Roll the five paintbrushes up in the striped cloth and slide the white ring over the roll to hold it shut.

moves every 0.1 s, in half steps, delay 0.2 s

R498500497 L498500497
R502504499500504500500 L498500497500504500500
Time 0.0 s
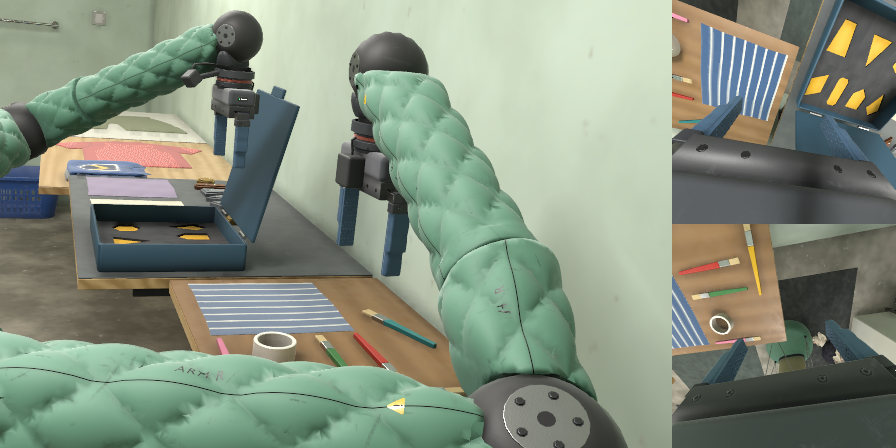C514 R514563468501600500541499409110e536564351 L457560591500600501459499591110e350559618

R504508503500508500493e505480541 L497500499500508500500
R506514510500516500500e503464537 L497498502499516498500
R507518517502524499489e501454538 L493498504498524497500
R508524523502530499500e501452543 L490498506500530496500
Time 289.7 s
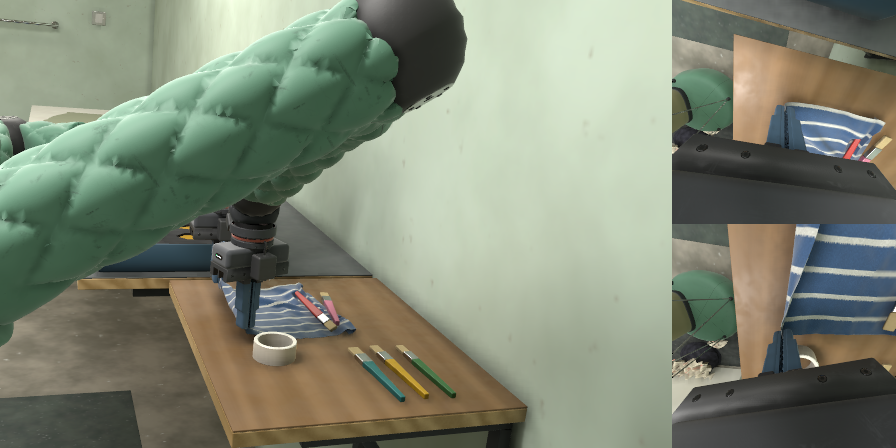C514 R474612524499600501577500564002e512501412 L458612575501600500595499532002e343566618

R494514494 L493514495
R495508496 L494508494
hold
hold
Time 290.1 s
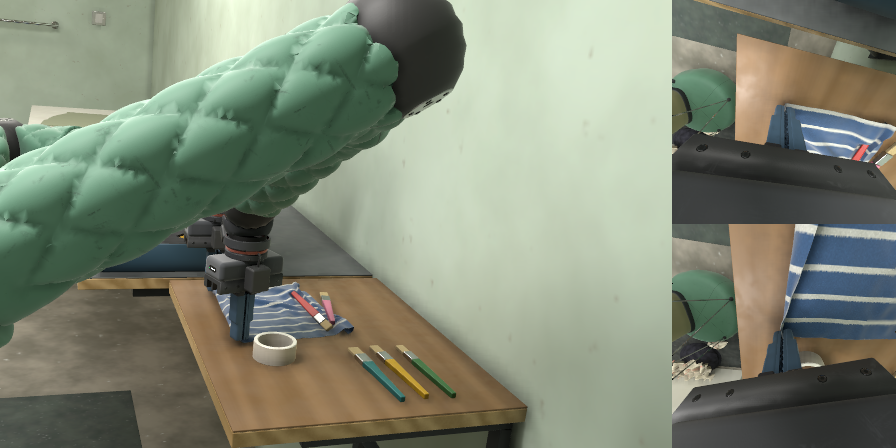C514 R473616523499600501577500564002e512502413 L456616574501600500595499532002e342567618

hold
hold
hold
hold
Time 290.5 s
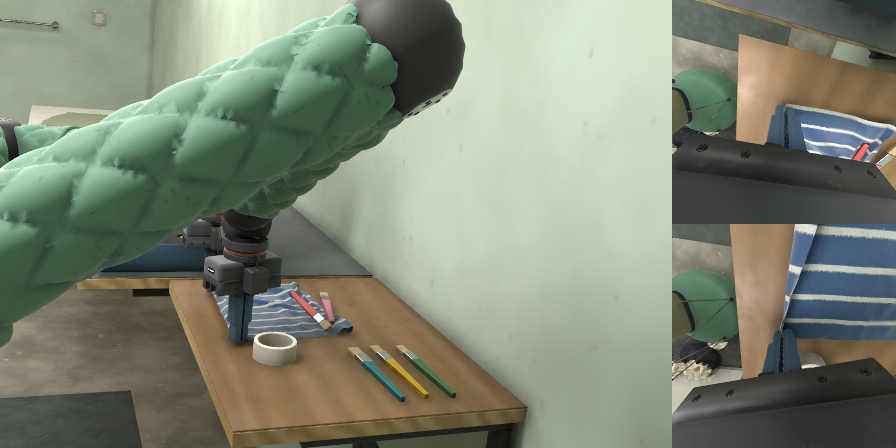C514 R473617523499600501577500564002e512502413 L455616574501600500595499532002e341567618

R499500498500498500514 L501504497501500502515
R498500497500498500504 L500504496501500502504
R498500497500500500503 L499504494500500500507
R497500495502500499496 L497500495500500500495
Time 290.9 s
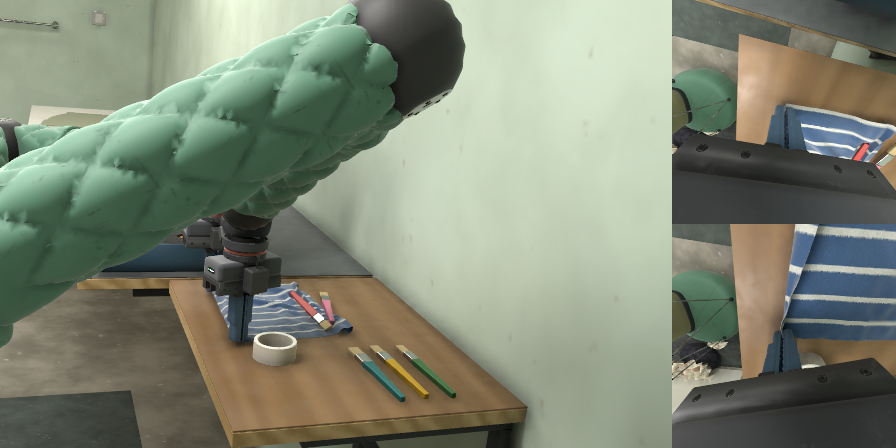C514 R473617523499600501577500564002e512502413 L455616574501600500595499532002e342567618

R495498496 L494498494500500500506
R495500496500500500504 L495498491
R495500496500500500507 L496498493500500500505
R495498496 L497496495
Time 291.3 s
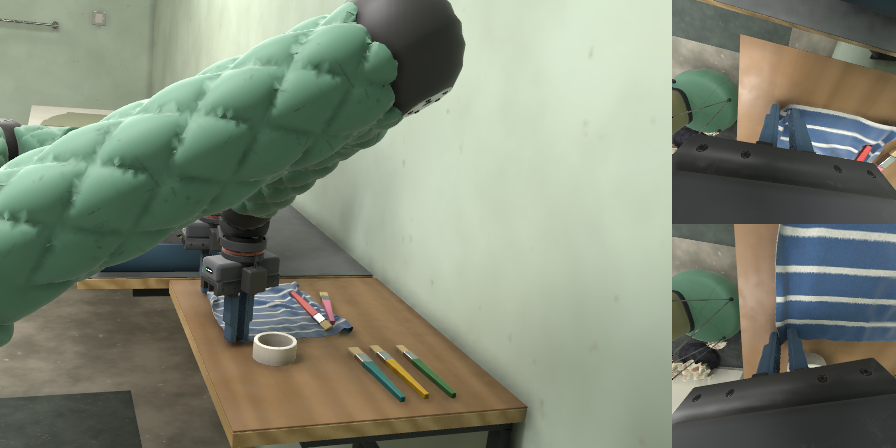C514 R472616523499600502577499564012e512502413 L455616574501600500595499532014e341567618

R495490496500500500503 L497490495
R495478496 L496478493
R495470496 L497468495500500500504
R498464497500502500500 L499462498
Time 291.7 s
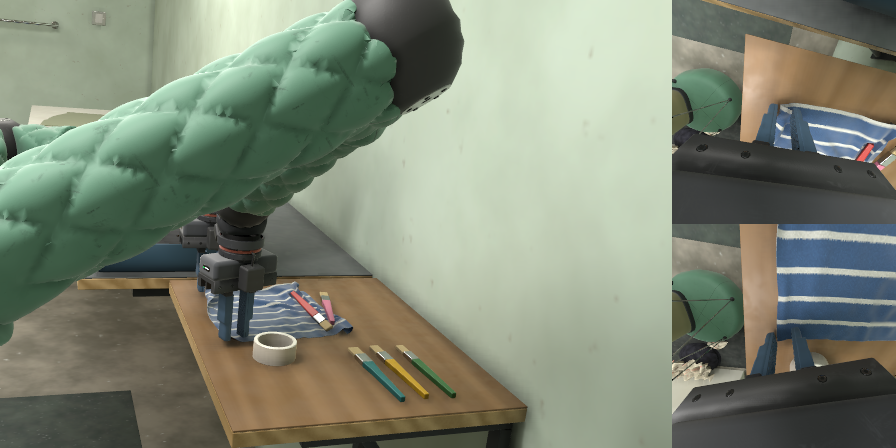C514 R471616522499600502577500564022e512501413 L454616573501600500595499532019e340567618

R504460500500502500506 L506460499500500500504
R519462505500504500500 L520462503
R535466510500506500505 L536464507500500500505
R551472517500510500500 L551470513
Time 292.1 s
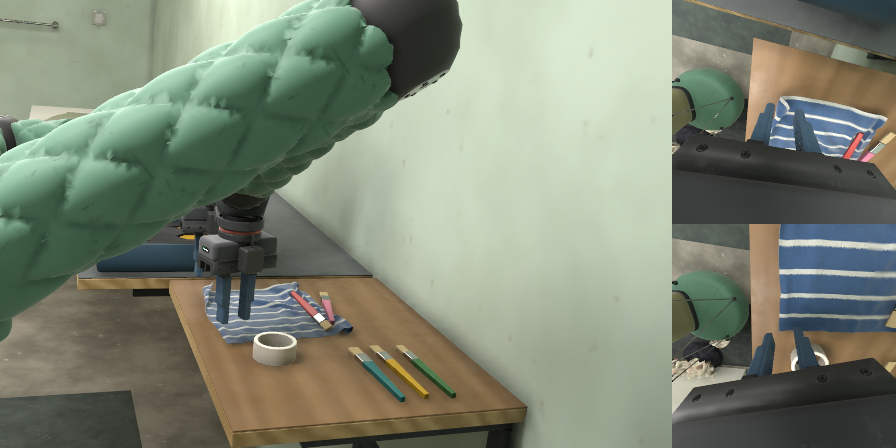C514 R470608522499600501577500564028e511498410 L454608573501600500595499532027e341565618

R562474520500512500505 L560474517500500500506e532494500
R562476520500512500500 L563476518e532492500
R565476521499512498507 L565474518500500500506
R568480524501512497500 L568476519
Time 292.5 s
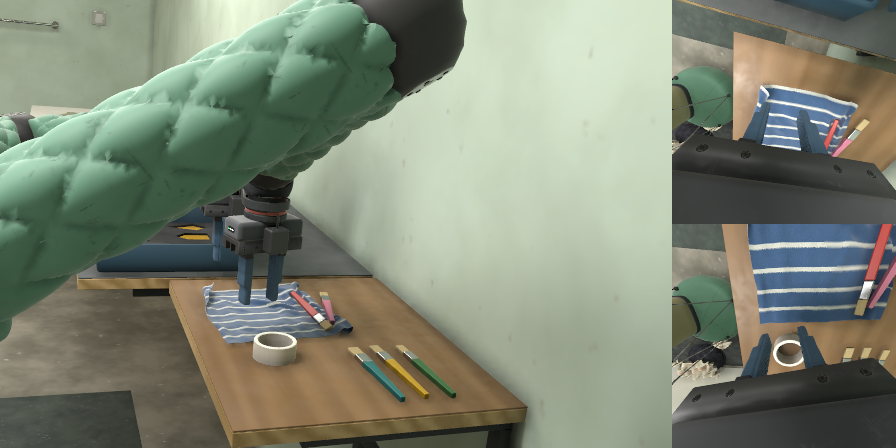C514 R479601526499600501580500559038e511498408 L462601576501600500595499532038e351563618

R567486526502512499507 L569482521502500499507
R568488531500512500500 L572486522
R565492530500512500506 L570492523502500499506e541500495
R561494528502510499500 L566496525e537500496
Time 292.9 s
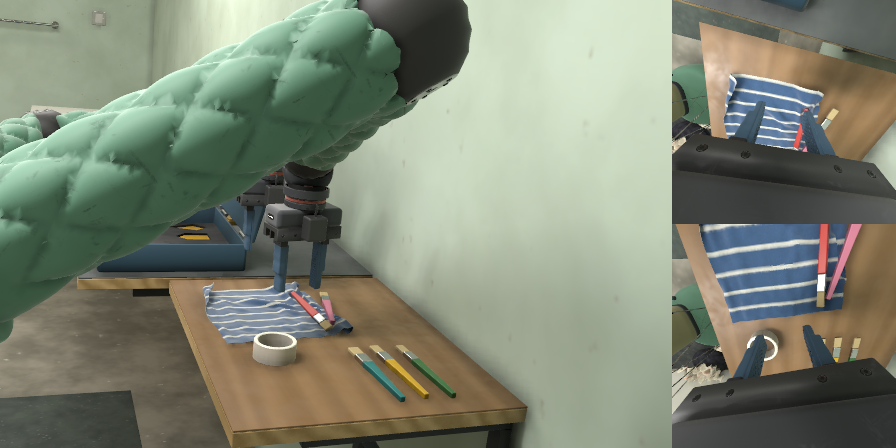C514 R493597531500600501585500552052e512499409 L476596581500600500595500532051e364560618

R557492523502510499500 L558494522500500500503
R543492515 L542494513
R524500507500504500500 L524498505
R511500503 L510496501
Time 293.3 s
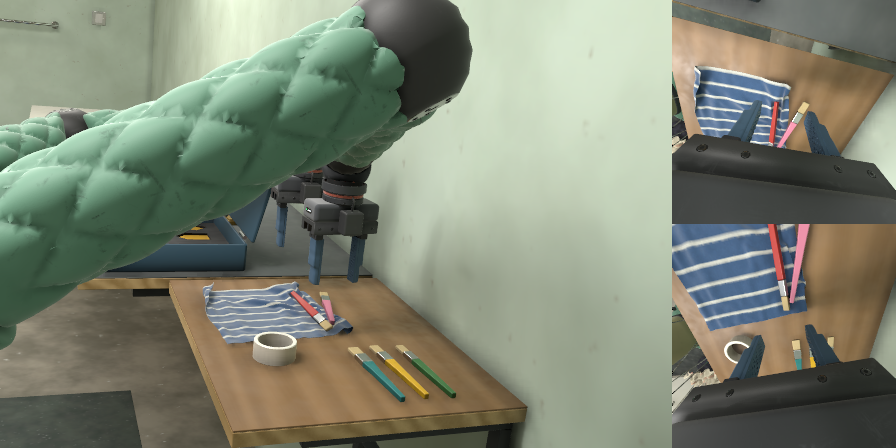C514 R509594539499600501590500544058e513503412 L493595587500600500595500532060e375558616

R503500498501502497505 L503498498
hold
R501500497500500500500
R501502497500500500497
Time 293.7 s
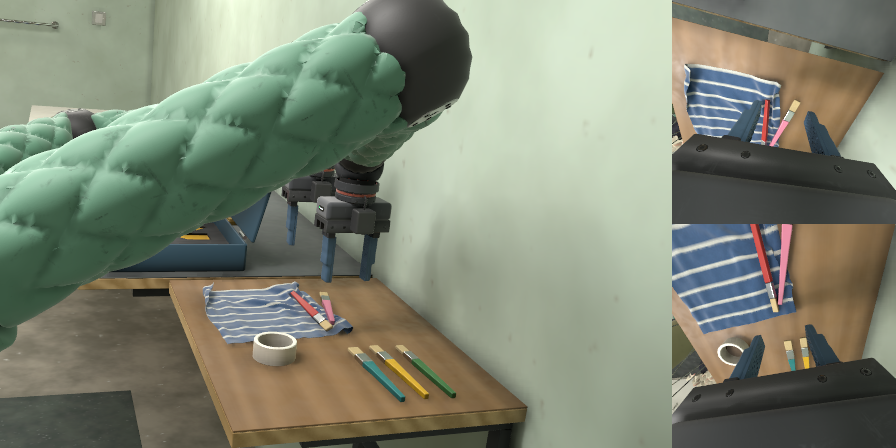C514 R512594540500600501591500542058e513503413 L496594589500600500595500532060e378558616

hold
hold
hold
hold
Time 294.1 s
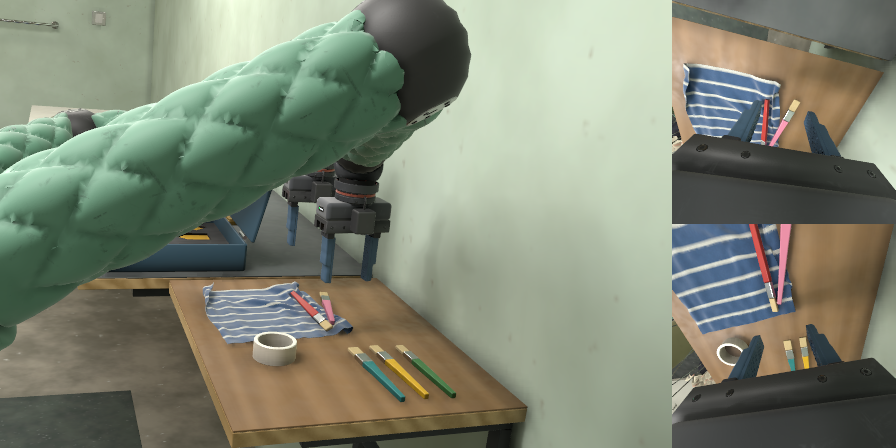C514 R512594540500600501591499542060e513503413 L496594588500600500595500532060e378558615

L503506494500502500496
L508514489500506500500
L515528482500510500495
L521538477500514500500
L524542473500516500495
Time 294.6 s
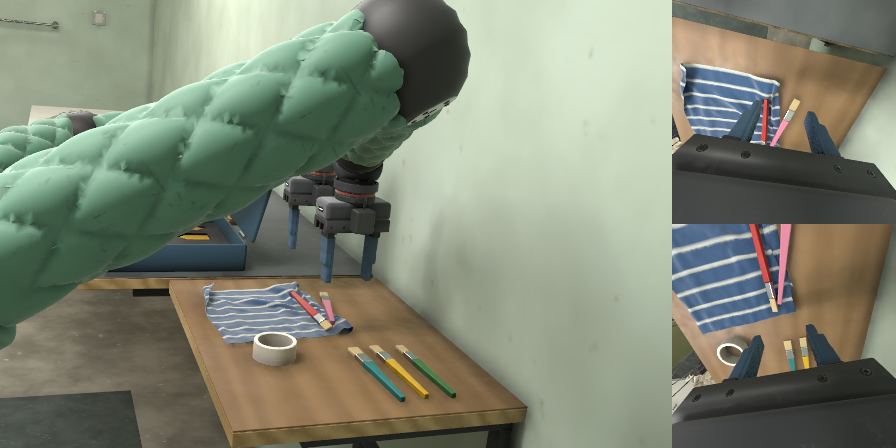C514 R512594540500600501591499542060e513503413 L497596587501600500596499529055e379559615

L524544473500518500500e511522499
L524546473500518500495
L523542476501514497500
L517538481502510499495
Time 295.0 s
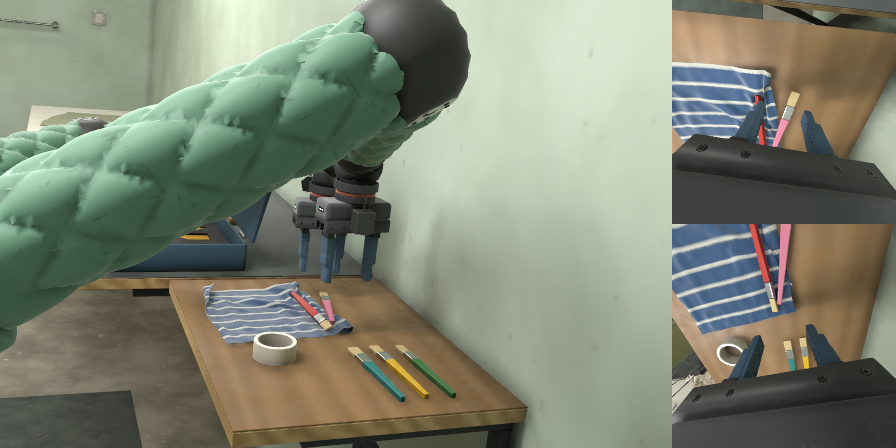C514 R512595540500600501591499542060e513504413 L503606582500600500598500517045e384561614

L511534487500508500500
L504526491500504500495
L499520494
L500514496500500500495
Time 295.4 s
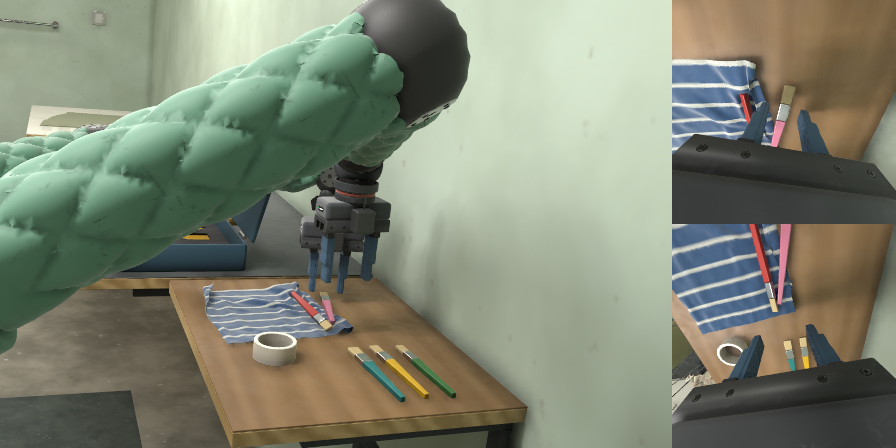C514 R512594540500600501591499542060e513504413 L506614580501600500599499510035e388564614

L500514496
L500510496500500500497
L501506497
L501502497
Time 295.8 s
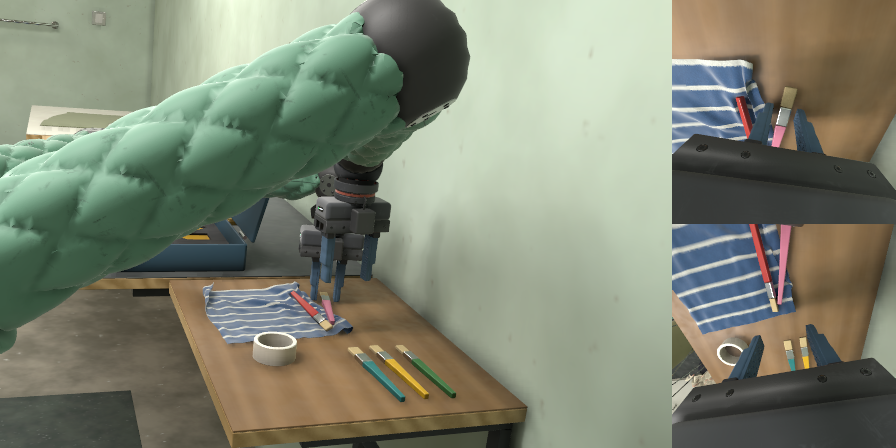C514 R512594540500600501591499542060e513504413 L506617579500600500600500510027e388566614

hold
hold
L500502496500500500497
hold
L501502497500500500497
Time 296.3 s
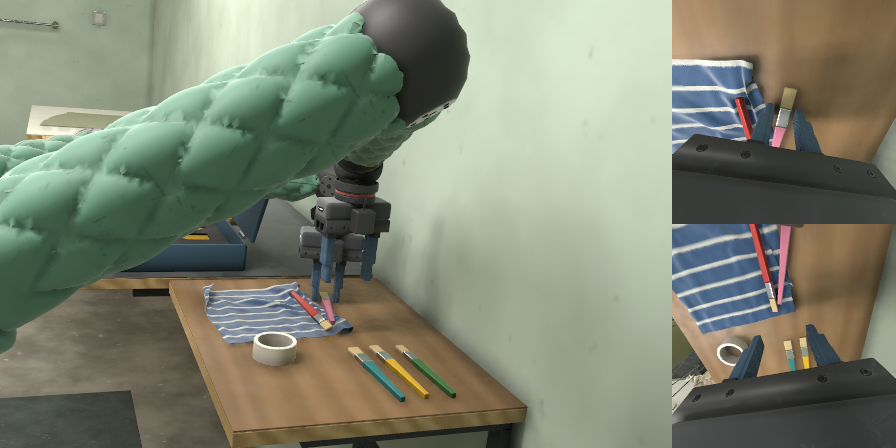C514 R512594540500600501591499542060e513504413 L506617579500600500599500510027e388566614

hold
L500502496500500500497
hold
L500502496501500497497
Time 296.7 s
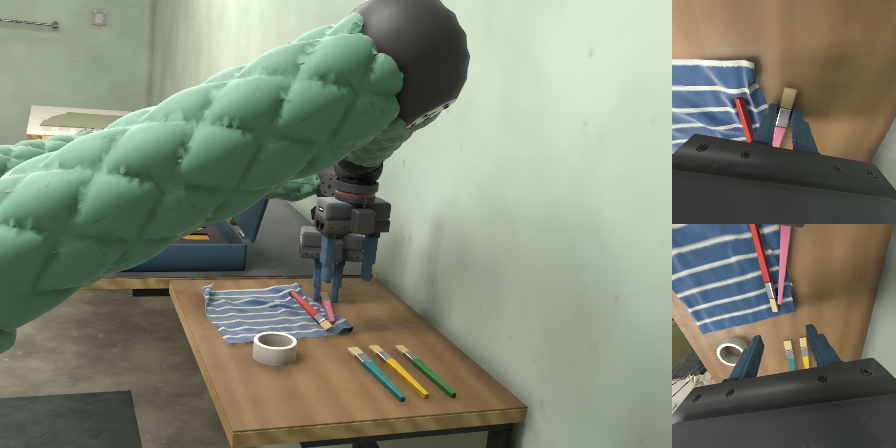C514 R512594540500600501591499542060e513504413 L506617579500600500599500510021e388566614

hold
L499502498500500500497
hold
hold
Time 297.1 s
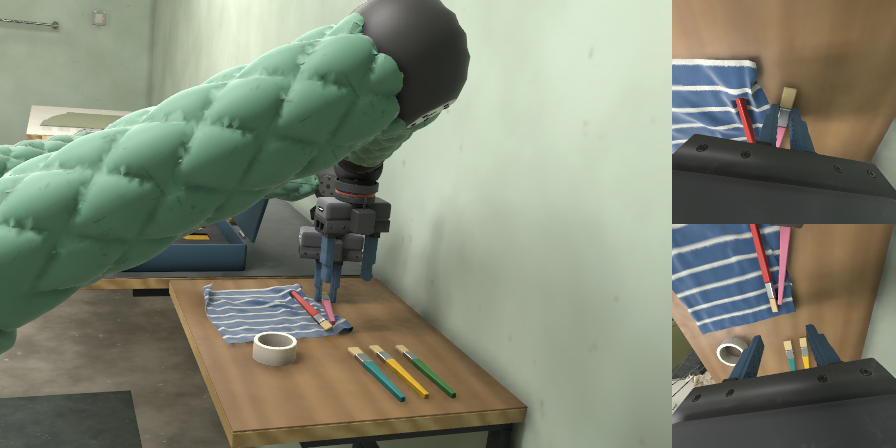C514 R512594540500600501591499542060e513504413 L506617579501600500599499510016e388567614

L500502496500500500496
L500502496500500500508
hold
hold
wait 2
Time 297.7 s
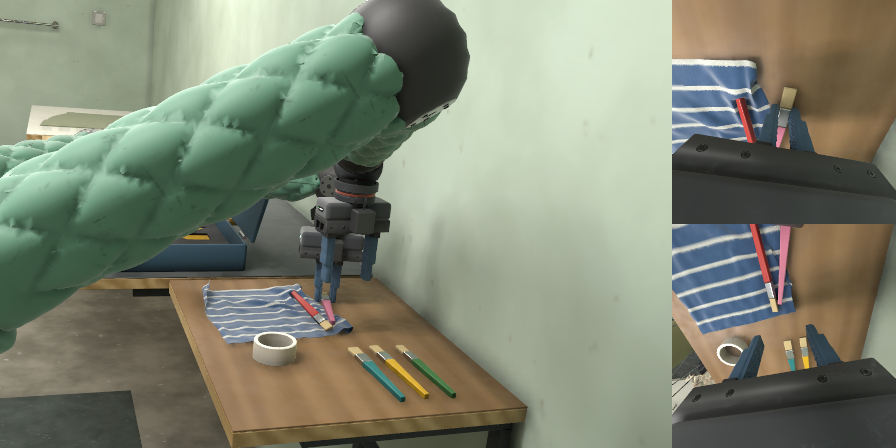C514 R512594540500600501591499542060e513504413 L506617579500600500599500510015e388567614

hold
L500498496
L500492496
L498482497
L496474497e484498504
L493472495500498500500e478496505
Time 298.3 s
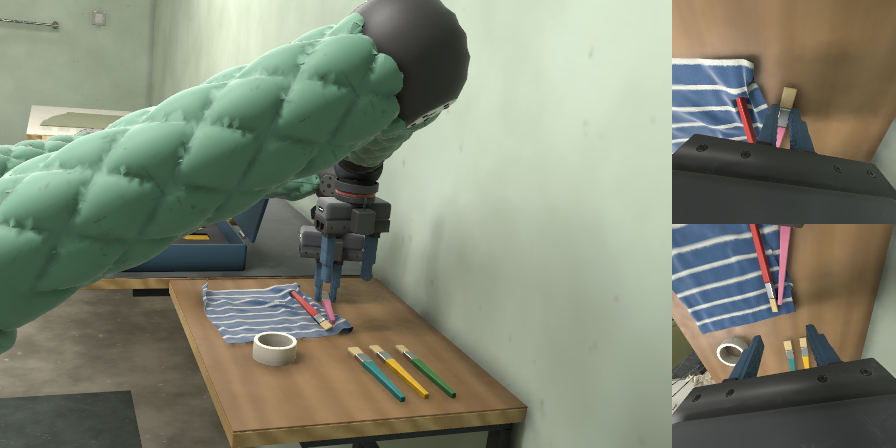C514 R512594540500600501591499542060e513504413 L506617579500600500599500510016e388566614

L485476490500494500500
L472484483500488500500
L462488478500486500500
L453494474500484500500
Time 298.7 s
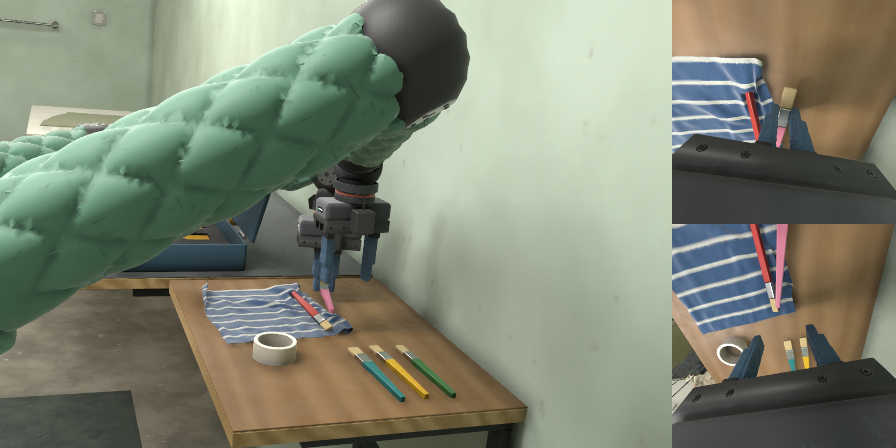C514 R512595540500600501591499542060e513504413 L504612578501600500599499512016e387564614

L451496474500484500500
L452498476500484500500
L455502477499486503500e450508509
L457504476499486503500
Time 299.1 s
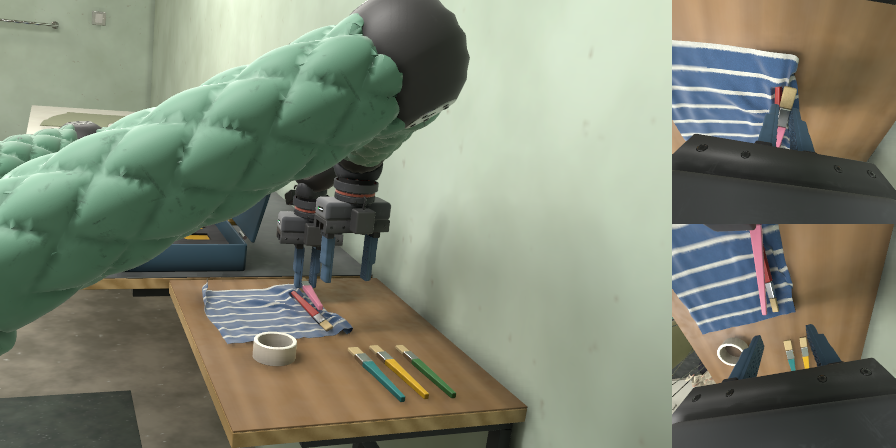C514 R512594540500600501591499542060e513504413 L496610574501600500598499522016e380564615

L457506476500486500500
L457508476500488500500
L461508479500490500500
L469510481500492500500
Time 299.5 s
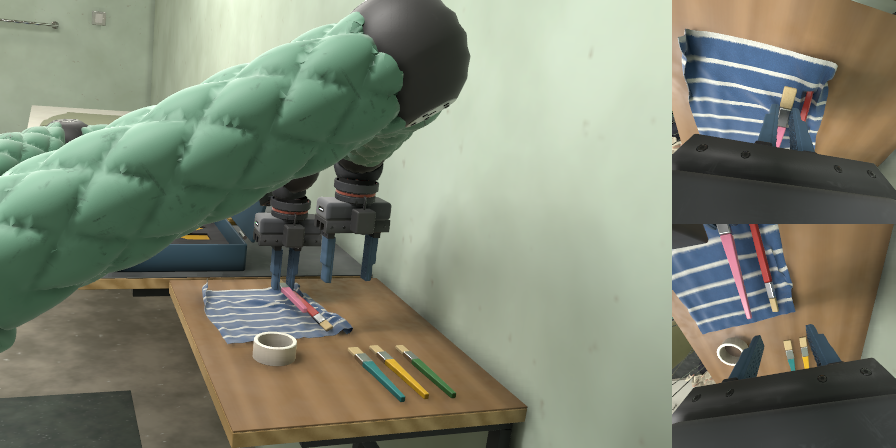C514 R512594540500600501591499542060e513504413 L485611570501600501594499534016e373564617

L477512488498494501500
L487514493
L495514496
L500514496
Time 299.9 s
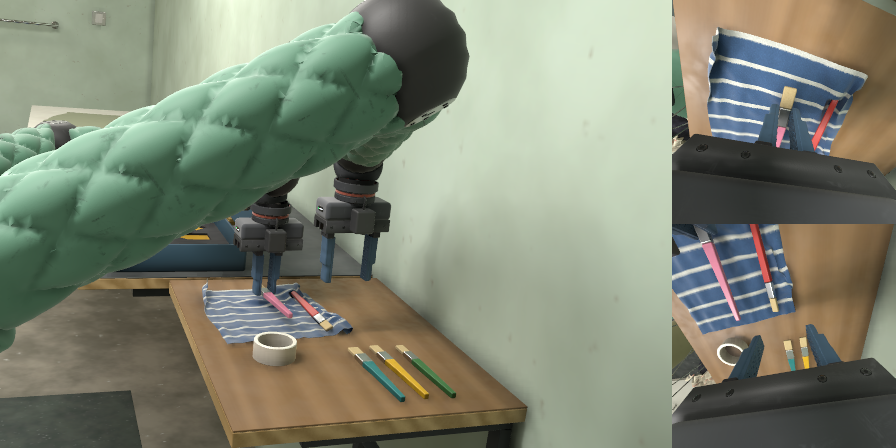C514 R512594540500600501591499542060e513504413 L479612567501600501592499539016e368565618

L503514496
L501510497
L500506496
hold
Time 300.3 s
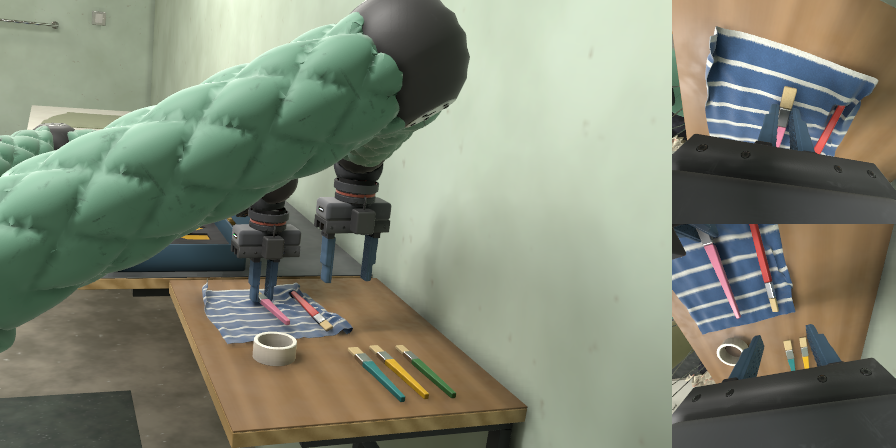C514 R512594540500600501591499542060e513504413 L478616566501600500592499540016e367567618

hold
hold
L501500497502500499515
L501500497502498499509
hold
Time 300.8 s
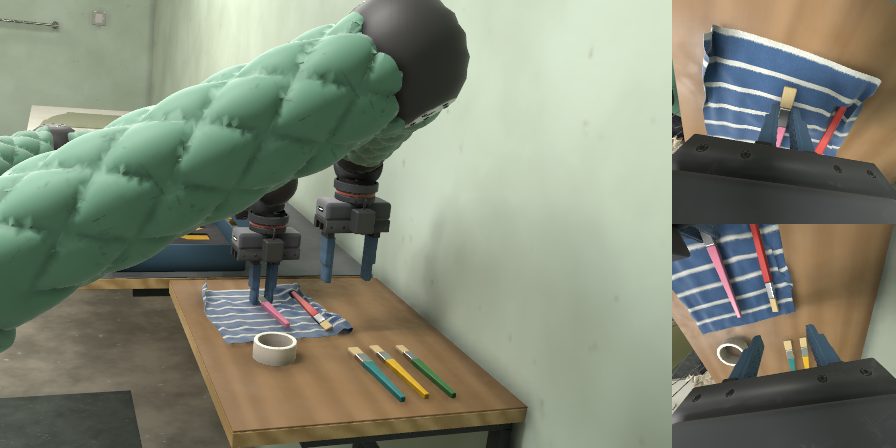C514 R512594540500600501591499542060e513504413 L478617566501600500592499540016e367567618

L498500497500500500497
hold
hold
hold
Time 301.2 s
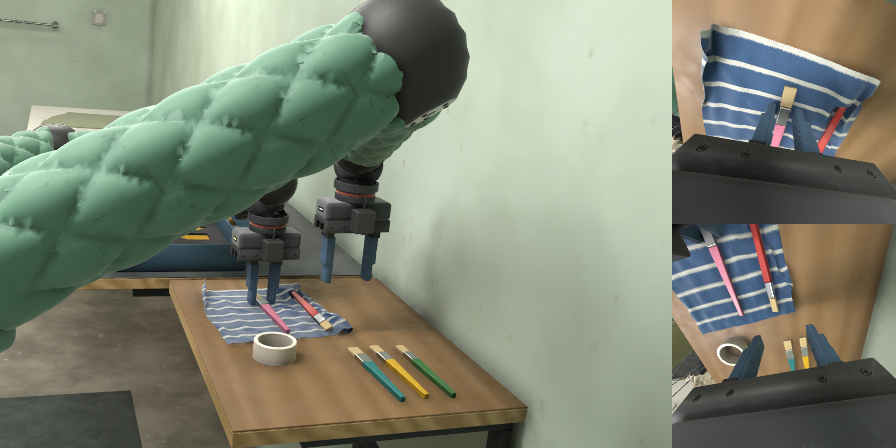C514 R512594540500600501591499542060e513504413 L478617566501600501591499541025e367567618

hold
L501500497500500500497
hold
L500500496
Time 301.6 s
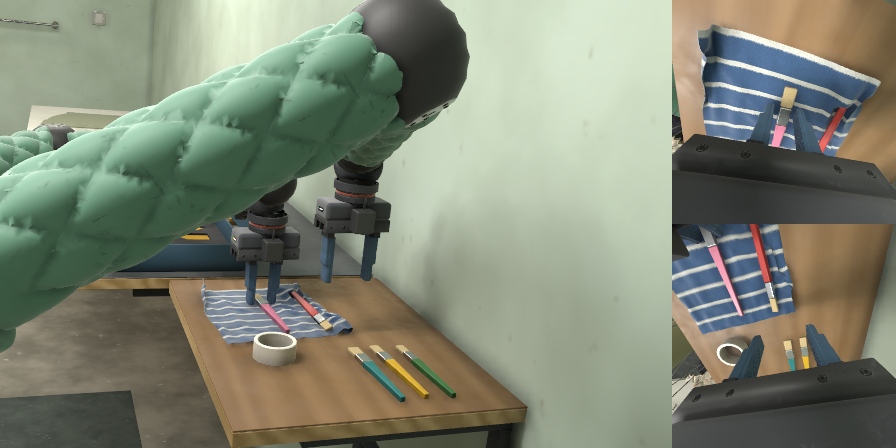C514 R512594540500600501591499542060e513504413 L478617566501600501591499540028e367567618

hold
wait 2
R496504497500500500497 L501494497
R496508500500500500496 L501488497
R493516504500500500496 L499482498e478496501
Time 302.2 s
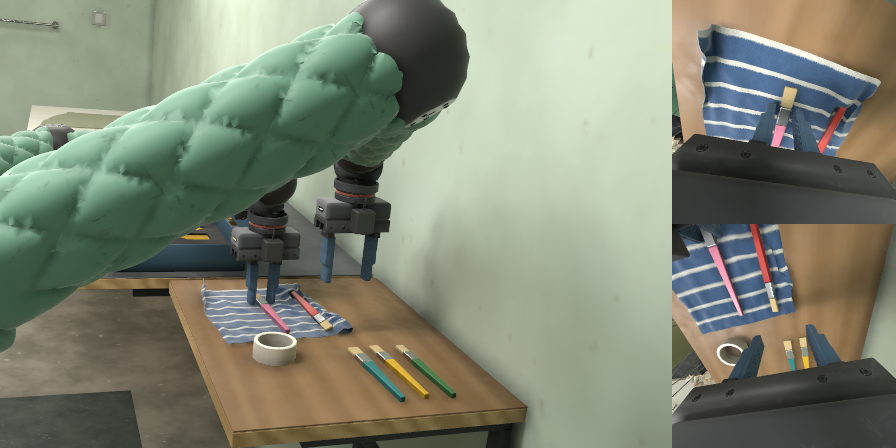C514 R512594540500600501591499542060e513504413 L478617566501600501591499540024e367567618

R491522505500500500496e489524563 L500478500
R489528509500500500496e490522568 L509478511e482504501
R487528514500500500496e487524571 L515484523e485512502
R485534515500500500496 L520498537e485516502
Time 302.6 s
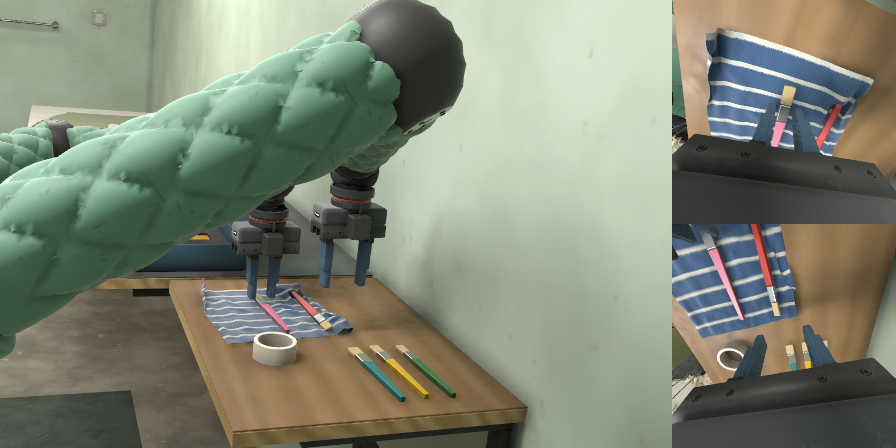C514 R511597541500600501591500542052e513505415 L478614567501600501591499540024e367564618

R483530519502500499496 L528498546e491510500
R483532519502500499496 L531500551
R482532517500500500496 L528502551500500500500
R484532513500500500496 L522504543
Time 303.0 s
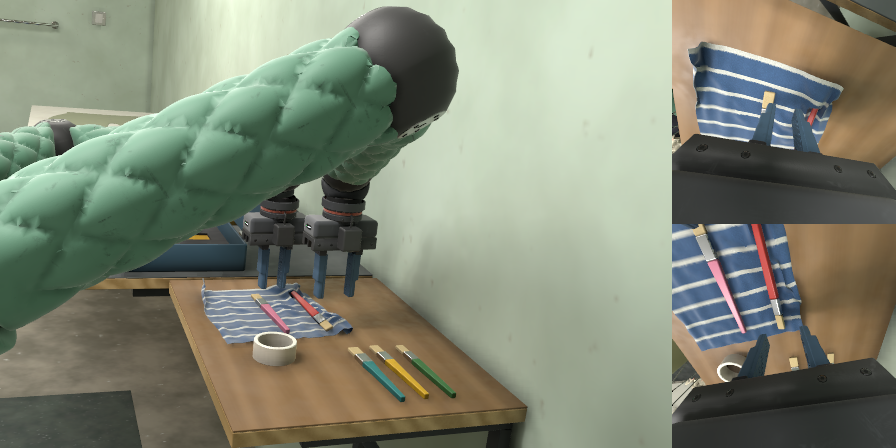C514 R507604546500600501591500542044e512507421 L482611575501600500591499540024e368564617

R488528511500500500496 L518504536
R494524506500500500496 L510508522
R496520500500500500496 L505512509
R496518497502500499496 L503514501
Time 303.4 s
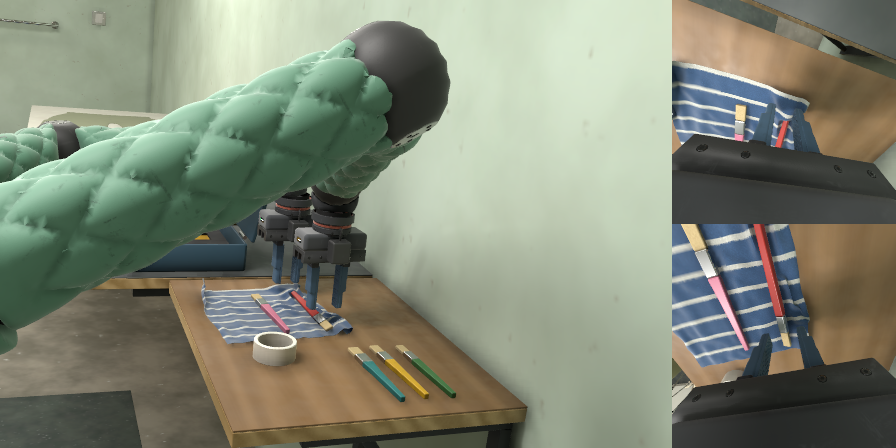C514 R504611549500600501591500542036e512510426 L488612585501600500592499540024e370565617

R498518497502500499496 L501516497
R499520498500500500496 L500516496
R499518498 L501514497
R501512497 L501510497
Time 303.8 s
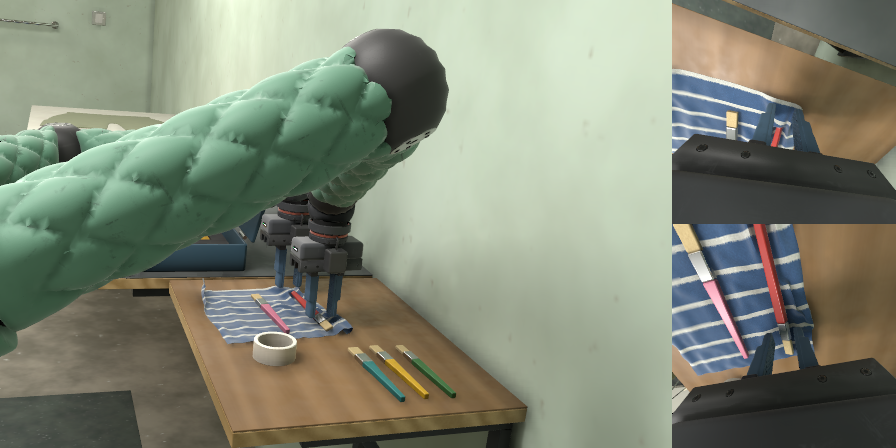C514 R504614550500600501591499542028e512512427 L488614586501600500591499540024e370566617

R502506495 L500506496
R500504496
hold
hold
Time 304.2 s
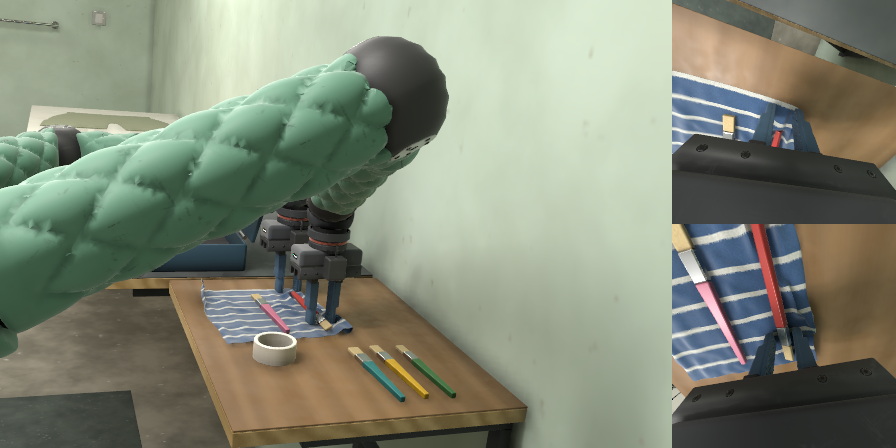C514 R504617550500600501591500542025e512513428 L489617586501600500591499540024e370567617

hold
hold
hold
hold
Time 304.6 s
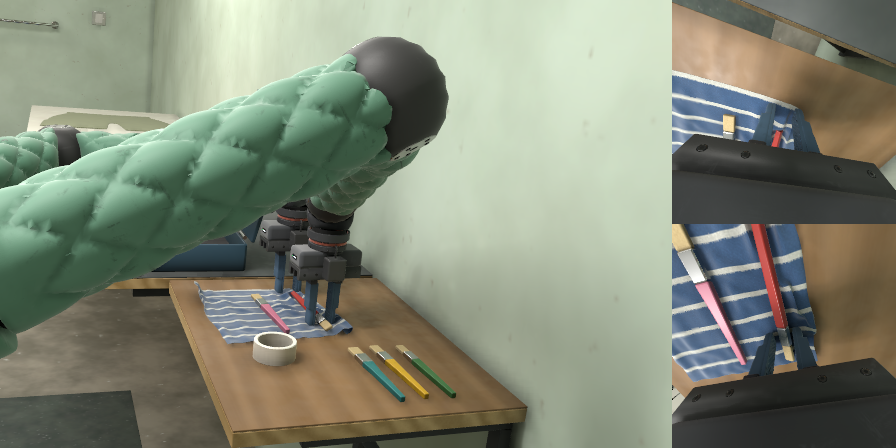C514 R503617550500600501591500542025e512514428 L488617586501600500591499540024e370567617

hold
hold
hold
hold
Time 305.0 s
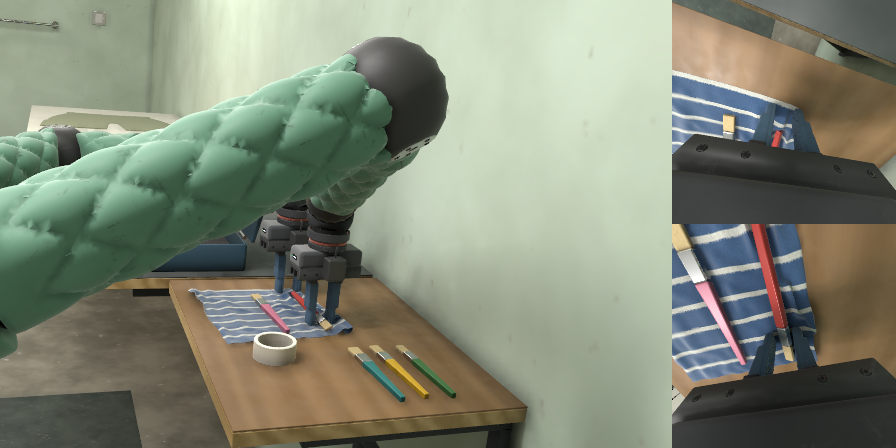C514 R503617550500600501591500542025e512514428 L488617586501600500591499540024e370567617

hold
R501500497502500499503
R501500497503500496497
R500498496503500494496
R498498497505500488500
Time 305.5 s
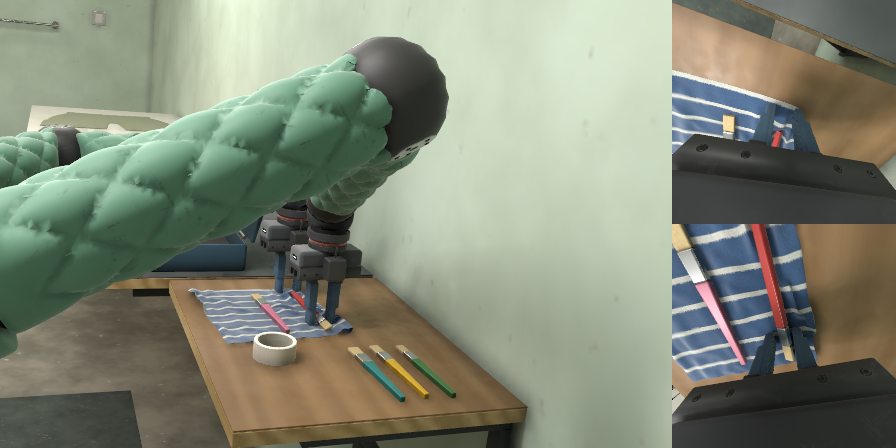C514 R504617550500600501591499542028e512513428 L488617586501600500591499540024e370567617

R501498497508500486497
R501498497507500487500
R501498497504500491500
R501500497503500494509
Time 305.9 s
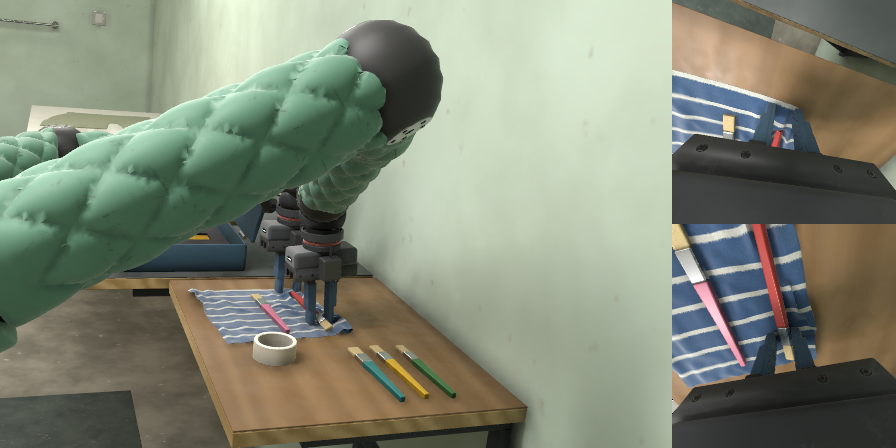C514 R503617550508600505590491542022e510509428 L488617586501600500591499540024e370567617

hold
R501500497
hold
hold
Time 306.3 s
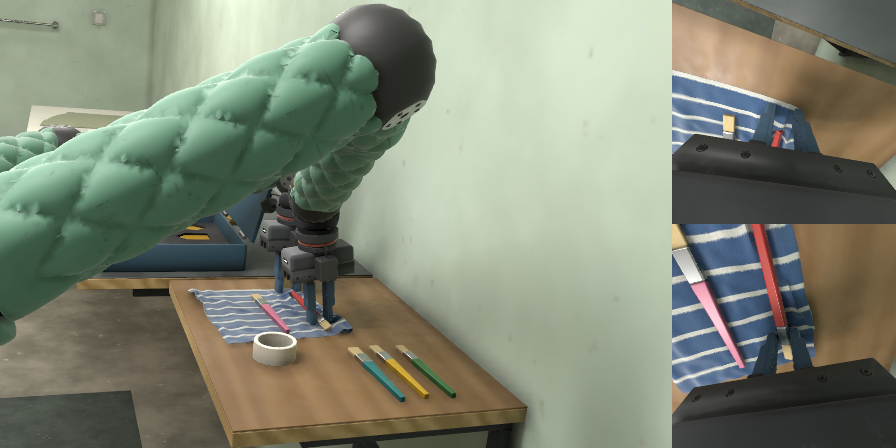C514 R504617550512599508590486542021e508507428 L488617586501600500591499540024e370567617

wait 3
R500500496500500500497
hold
R501500497500500500497
hold
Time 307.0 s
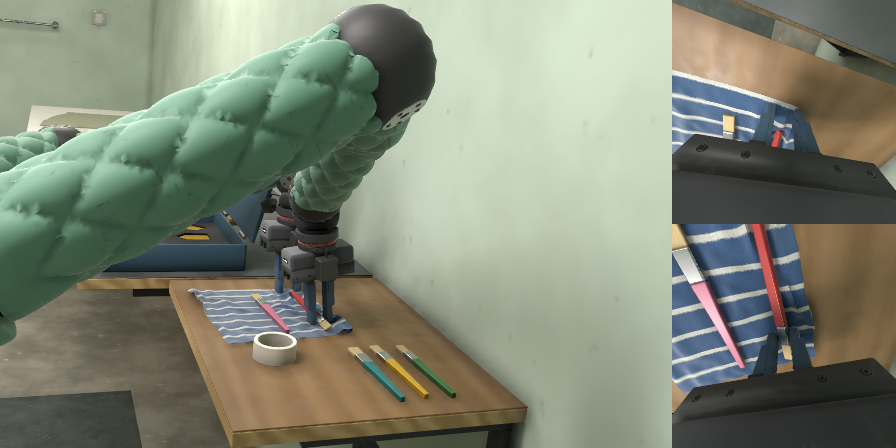C514 R504617550512599507590486542018e508507428 L488617586501600500591499540024e370567617

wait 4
R502500495
R502500492
R503500489
R505498488
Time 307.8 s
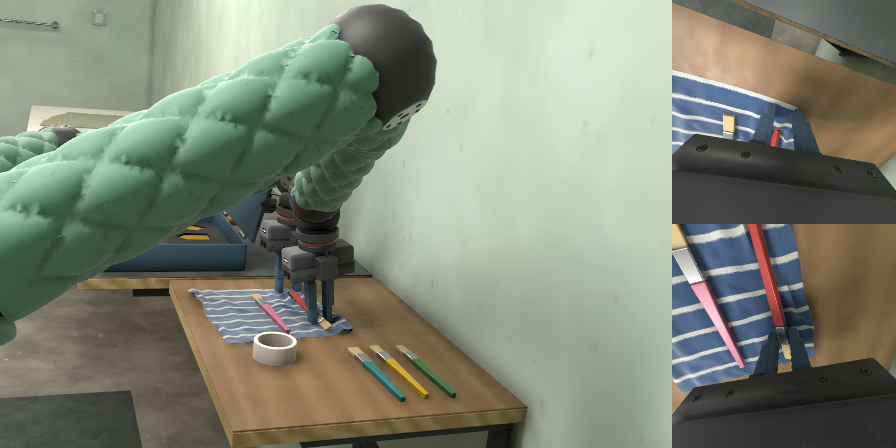C514 R504617550512599507590486542016e509507428 L488617586501600500591499540024e370567617

R507496487
R506496485
R502494487
R500490491
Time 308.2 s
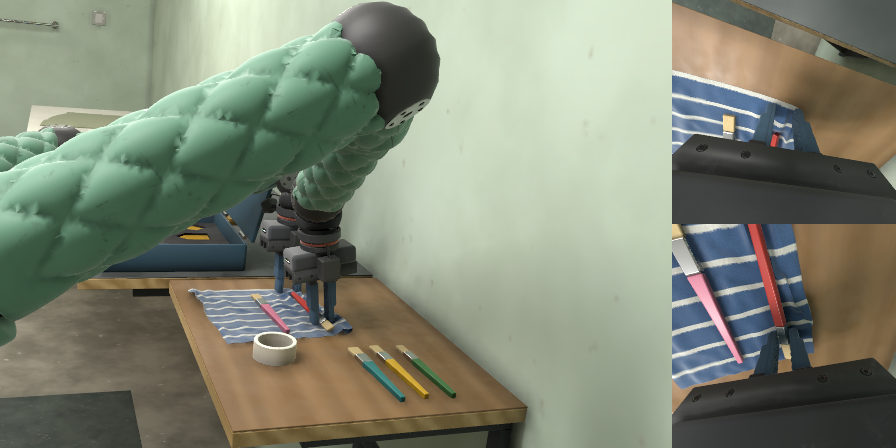C514 R504616548512599507590486542016e509506426 L488617586501600500591499540024e370567617

R499486494
R499486494
R500490496
R500494496
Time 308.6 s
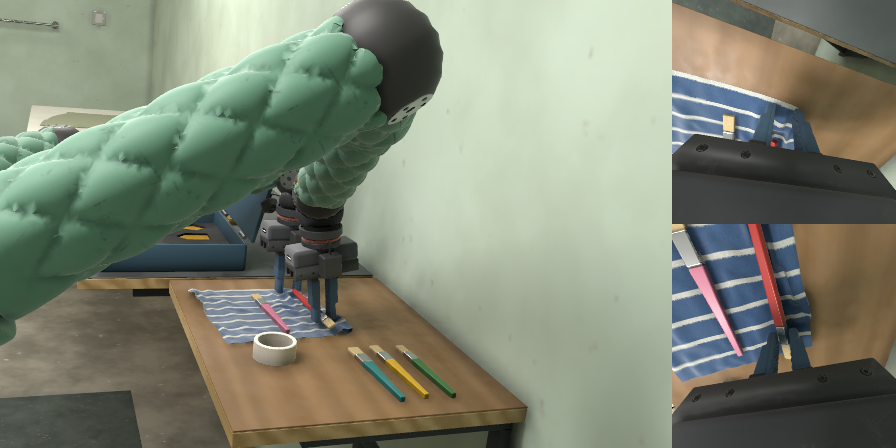C514 R505614547512599507590486542016e509505424 L488617586501600500591499540024e370567617

hold
hold
R499500498
hold
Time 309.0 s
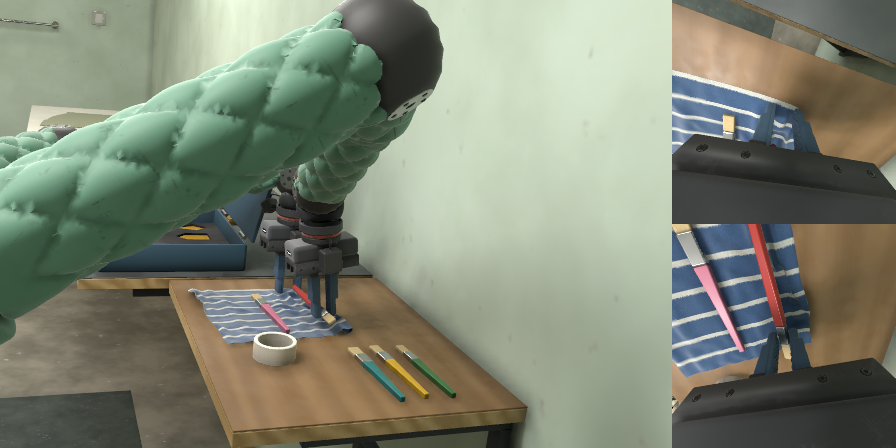C514 R505612546512599507590486542016e509504423 L488617586501600500591499540024e370567617

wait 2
R496502497498500501500 L498496497500500500503
R489502497497500504500 L499490498500500500508
R478502498498500508500 L499478498
R472502499495500512500e494532547 L499468498500500500513e487494501
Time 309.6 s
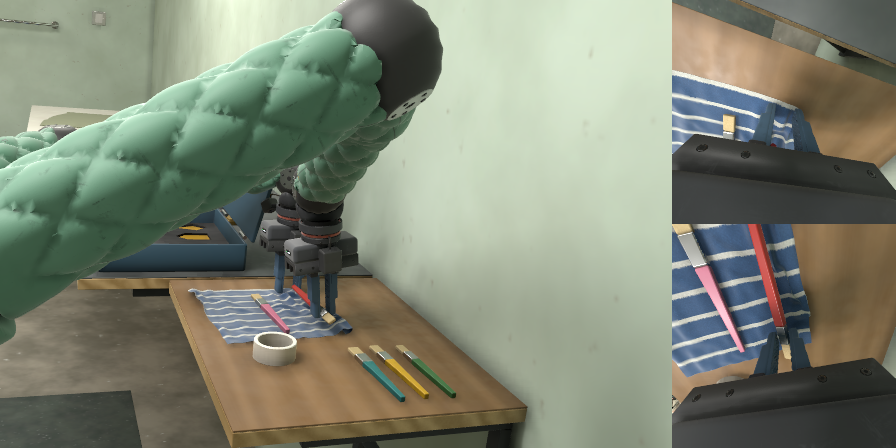C514 R504612546512599507590486542016e509504424 L488617586501600500591499540024e369567617

R468502500493500513500e493538557 L499464498
R469504501495500512500e493540557 L500464500500500500509
R475508500496500509500e494538554 L502470499
R481510499e491534553 L502472499500500500510
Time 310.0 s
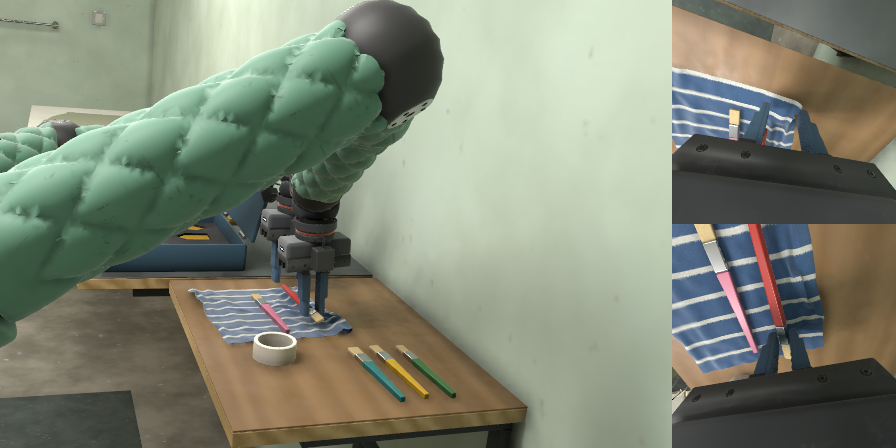C514 R499612547504600504591495542016e510506425 L488611587501600500591499540039e369564617

R486512496499500503500 L503476498
R488514495 L503480498501500502509
R494512497 L505482497
R495512496 L504486495500500500503
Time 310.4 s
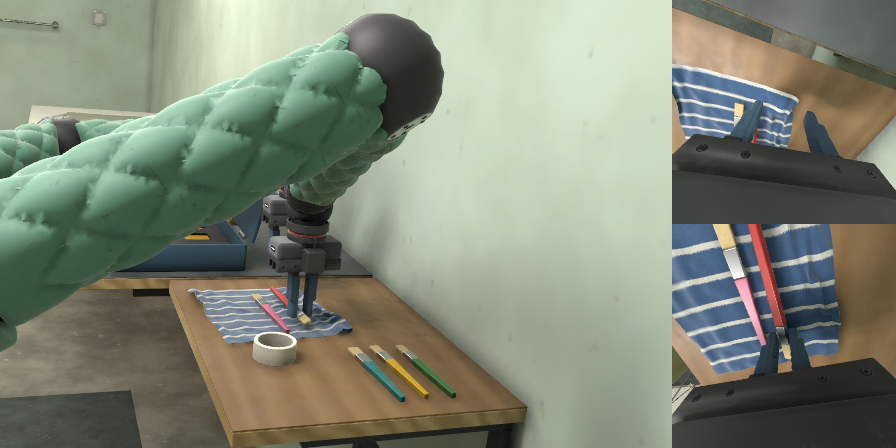C514 R495614547500600502591499542016e510509427 L488606587501600500591499540058e370562617

R497508495 L504490495
R498506497 L503492496
hold
L501498497
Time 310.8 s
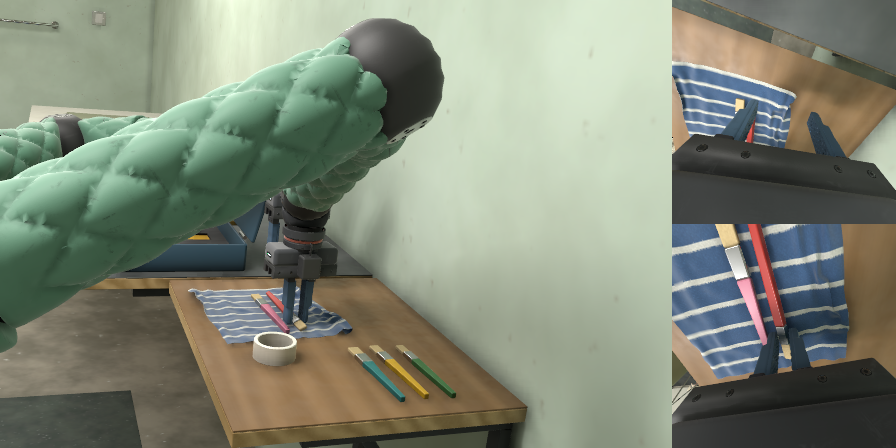C514 R493617547499600501591500542016e510510427 L489602587501600500591499541070e371561617

hold
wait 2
R500502496500500500504
hold
hold
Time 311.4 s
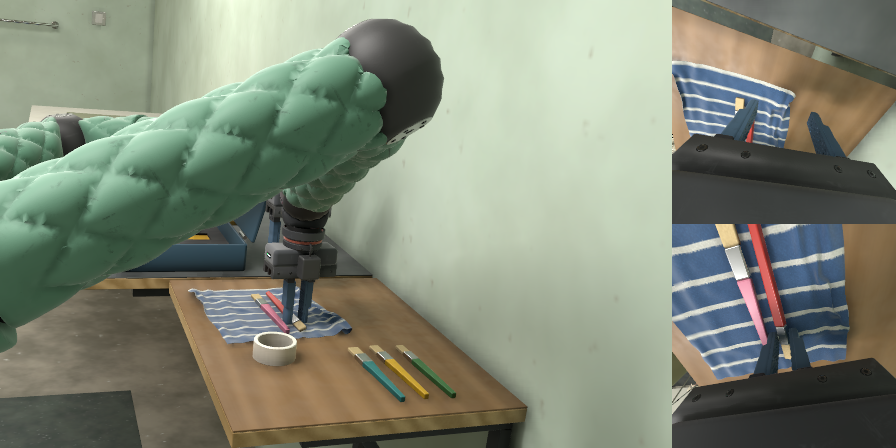C514 R493617547499600501591500542016e510510427 L490602587501600500591499541070e372561617

hold
hold
hold
R501494497
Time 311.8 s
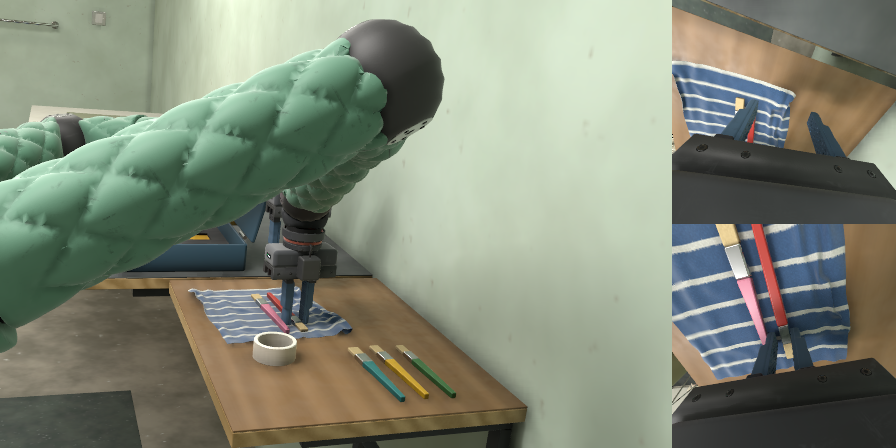C514 R493617547499600501591500542020e511510427 L490602587501600500591499541070e372561617

R501488497
R501482497
R500478496 L500500496500500500503
R508474489 L500500491
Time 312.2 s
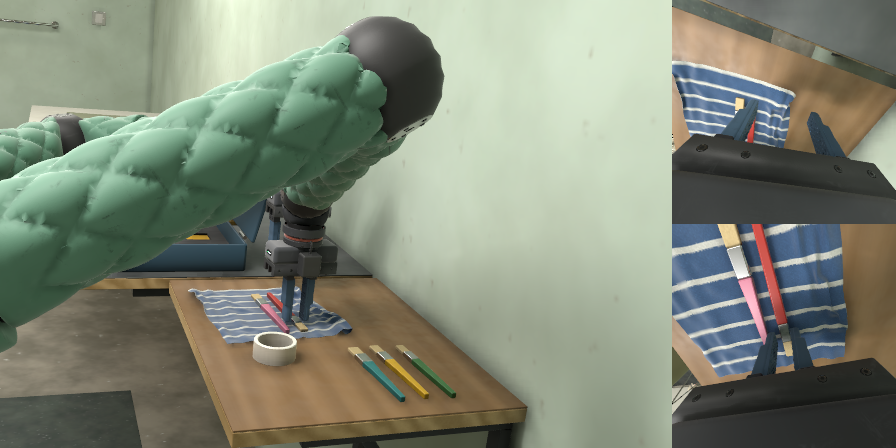C514 R493615547499600501591500542020e510509427 L490602587501600500591499541070e372561617

R517478481500502500504 L498502485500500500497
R537484468 L497506474500500500497
R554490456500502500497 L494508464
R566492450 L494508460500500500497
